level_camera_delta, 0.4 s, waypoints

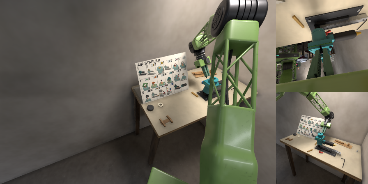R 515 541 701, 35 68 -64, 88 0 48, 9. Base. Head 23 45. Camera 692, 0 71 71, 100 0 0

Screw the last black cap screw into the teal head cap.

R483485473500446500492 B500500500
